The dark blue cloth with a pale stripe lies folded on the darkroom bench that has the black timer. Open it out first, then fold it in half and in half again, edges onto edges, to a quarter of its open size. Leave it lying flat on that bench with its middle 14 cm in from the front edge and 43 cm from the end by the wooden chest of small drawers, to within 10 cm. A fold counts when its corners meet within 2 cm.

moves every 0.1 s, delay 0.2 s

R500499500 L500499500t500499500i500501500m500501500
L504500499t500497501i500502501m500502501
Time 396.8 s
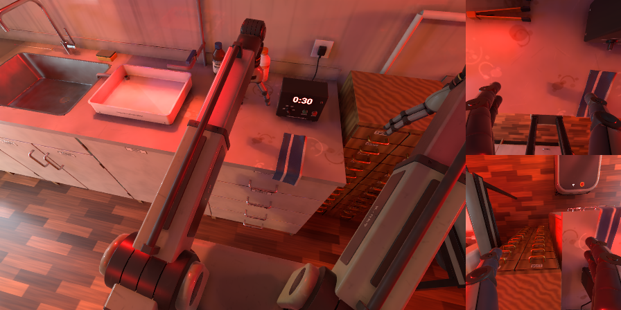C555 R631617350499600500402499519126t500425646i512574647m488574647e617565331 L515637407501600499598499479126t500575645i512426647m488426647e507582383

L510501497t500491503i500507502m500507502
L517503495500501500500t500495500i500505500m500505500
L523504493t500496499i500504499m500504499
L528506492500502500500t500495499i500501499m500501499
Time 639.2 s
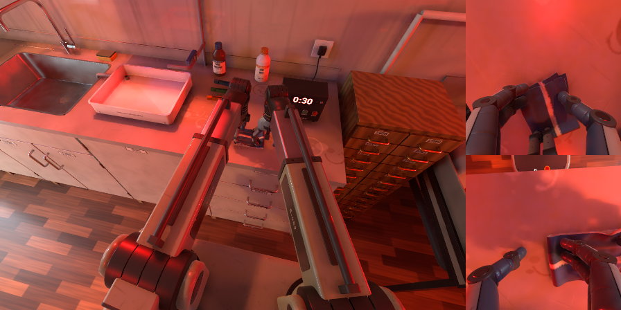C555 R534672390500600500402500520053t500465645i512534647m488535647e536610364 L506668401503599510550490586047t500532646i512469647m488467647e498608370

R499487500t500495500i500506500m500504500 L495489502497499498500t500504500i500496500m500497500
R498487500i500504500 L493489503497499497500
R497487500t500495500i500505500m500505500 L491489504497499498500t500504500i500496500m500497500
R495488500i500504500 L489490505496498498500
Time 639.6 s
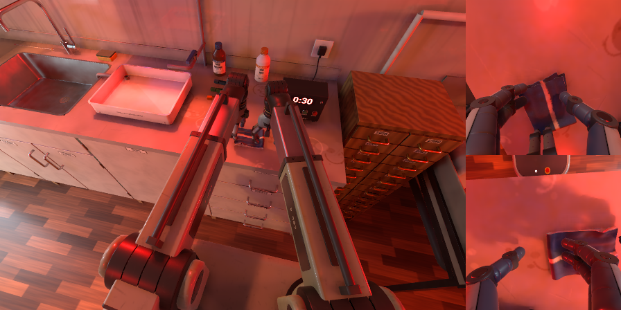C555 R533668390500600500402500520058t500462645i512537646m488537647e536607364 L505664401504600507549492587051t500535646i512466647m488466647e496605372

R494489500t500495500i500505500m500505500 L488491506496498498500t500503500i500497500m500497500
R493490500 L486492507497499497500
R493491500t500496500i500504500m500504500 L485493507498499497500t500503500i500497500m500497500
R493491500t500497500i500503500 L485494506498499498500
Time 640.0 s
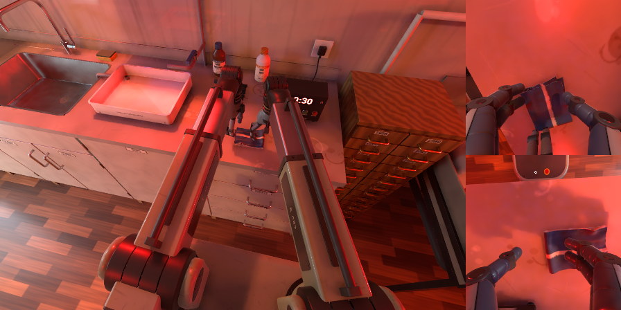C555 R532664390500600500402500520068t500457645i512542646m488542647e535603364 L501661403507600503547494588058t500539646i512463647m488463647e492602376

R494492500t500497500i500504500m500504500 L486495506497499499500t500502500i500497500m500497500
R494493500 L487496506498499499500
R495495500m500502500 L489497505498499499500t500501500i500499500
R496496499t500499500 L492498503
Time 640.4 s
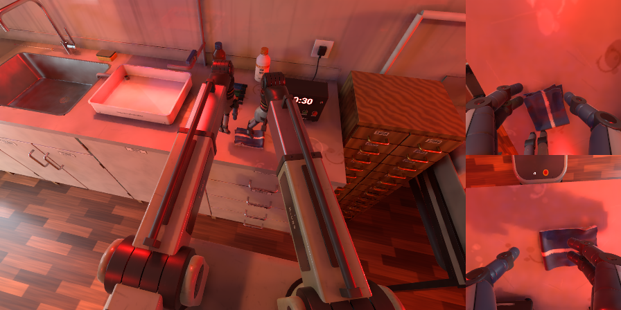C555 R530661390500600500402500520076t500453645i512546647m488546647e533601364 L496659405510600500545495589063t500541646i512460647m488461647e486600380

hold
hold
hold
R501496498t500498500i500502500m500502500 L497496498t500503500i500497500m500497500
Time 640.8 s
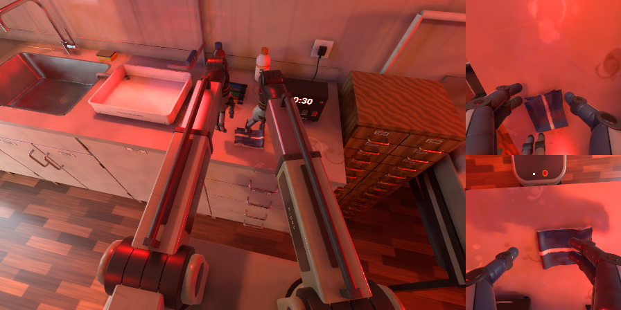C555 R528659390500600500402500520079t500452645i512548647m488547647e531600364 L493659407511599498545497589065t500542646i512459647m488459647e483600382

R501492496t500495500i500505500m500505500 L493492497t500506500i500494500m500494500
R500487494i500504500 L489488496500500501500
R499485493t500495500i500505500m500505500 L486485495t500505500i500495500m500495500
R499483492t500496500i500504500m500504500 L484483494500500502500t500505500i500494500m500494500
R499481491t500496500i500505500m500504500 L482481494501500502500t500506500i500494500m500494500
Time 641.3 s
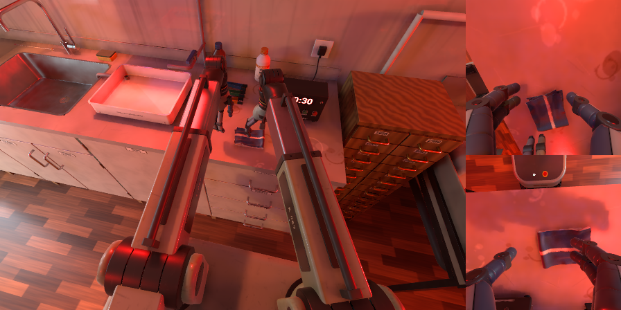C555 R528657389500600500402500520086t500448646i512551647m488551647e531598363 L491656406510599498545497589074t500546646i512455647m488455647e482598382

R499480491t500494500i500506500m500506500 L481480493501500502500t500508500i500493500m500493500
R499479491t500496500i500504500 L479479493501500503500t500505500
R499478491t500493500i500506500m500507500 L479478493t500508500i500492500m500492500
R500477491t500496500i500504500m500504500 L479478494500500503500t500504500i500496500m500496500
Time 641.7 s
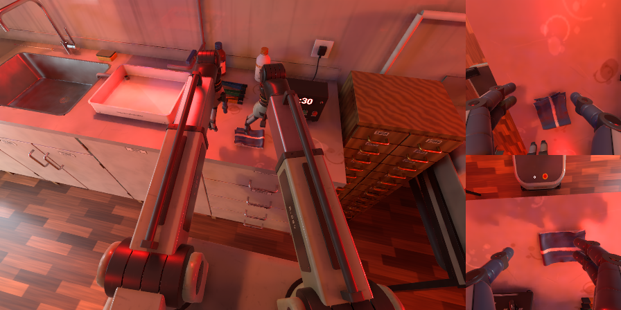C555 R528651386500600500402500520096t500443646i512556647m488556647e531593360 L485650404508600499545497589087t500553646i512448647m488448647e478593379

R500476490t500493500i500507500m500507500 L480478493t500509500i500491500m500491500
R501477490t500496500i500504500m500504500 L480479494500500503500t500504500i500496500m500496500
R501479490t500493500i500507500m500507500 L481479494t500511499i500490499m500490499
R501481491t500496500i500504500m500504500 L482480495500500502500t500504499i500496499m500496499
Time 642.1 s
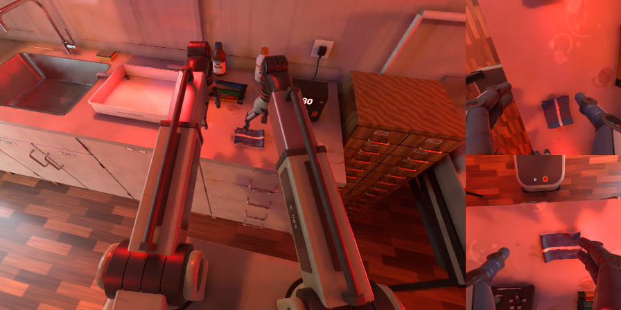C555 R527643382500600500402500520109t500436646i512562647m488563647e531586358 L477643402505600500545498589101t500560646i512441647m488442647e473587377

R500483491t500494500i500506500m500506500 L483482495500500502500t500505500i500491499m500491499
R500484492i500504500 L484483496501500502500t500502500i500497500m500496500
R500486493t500495500i500505500m500504500 L487485496t500505501i500493500m500493500
R501488495 L489487496500500502500t500505500
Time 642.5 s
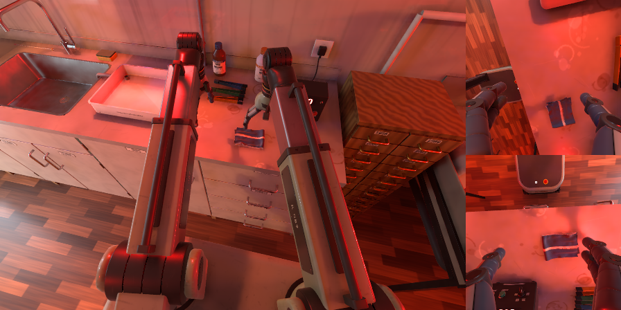C555 R528636379500600500402500520123t500429646i512569647m488570647e531581355 L470636400503600500545499589117t500568645i512433646m488433646e468581375

R501493497 Lt500505500m500497500
L497496499
L500499500500500500500
L500499500
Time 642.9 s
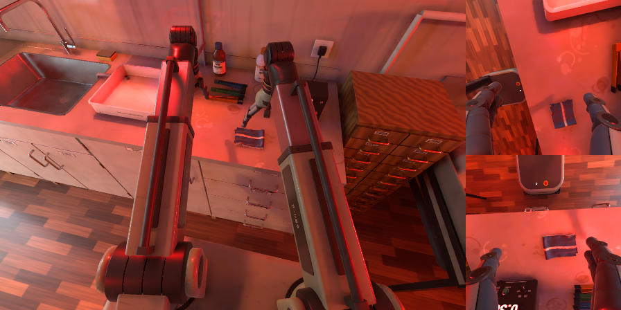C555 R528632377500600500402500520126t500424645i512574647m488574647e531578353 L466631399501600501545499589126t500574646i512426646m488426646e466578374

hold
hold
R500499500
hold
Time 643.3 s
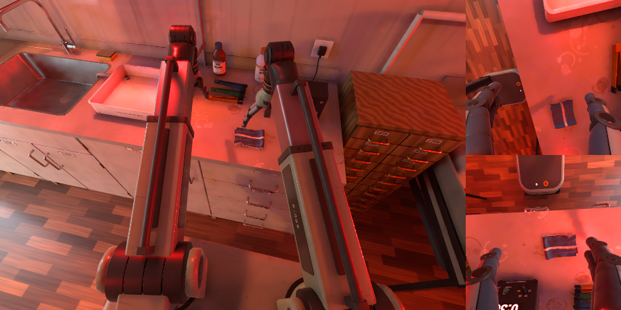C555 R528632377500600500402500520126t500424646i512574647m488574647e531578353 L466631399501600500545499589126t500575646i512426646m488426646e466578374

hold
hold
hold
hold
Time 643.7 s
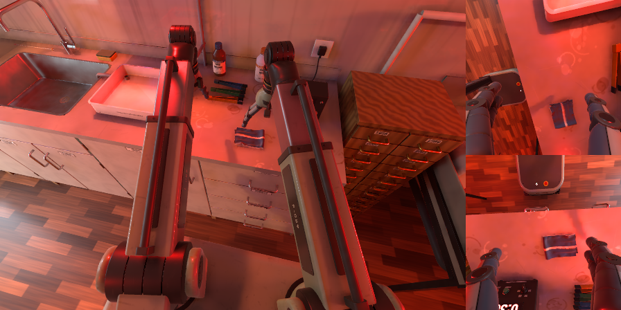C555 R528632377500600500402500520126t500424646i512574647m488574647e531578353 L466631399501600501545499589126t500575646i512426646m488426646e466578373

done
